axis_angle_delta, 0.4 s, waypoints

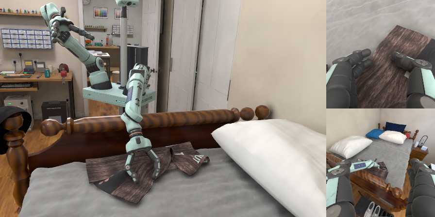R 709 241 1450, 30 87 -39, 94 -33 0, 152, tips 0 -92 177, 15 91 178, -15 91 178. L 826 737 912, 44 56 -71, 69 -71 -14, 53, tips 0 40 177, 15 -35 178, -15 -36 178. Camera 1597 1187 1526, -85 -42 -32, -46 89 5

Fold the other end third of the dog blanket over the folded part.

right position: 0.0 0.2 0.0; thumb: 0.0 0.0 0.0; index: 0.0 -0.1 0.0; middle: 0.0 0.0 0.0
left position: -0.4 0.2 -0.6; rotation: 0.12 0.99 0.05 1.0; gripper: 3.4; thumb: 0.0 -0.1 0.0; index: 0.0 0.8 0.0; middle: 0.0 0.6 0.0
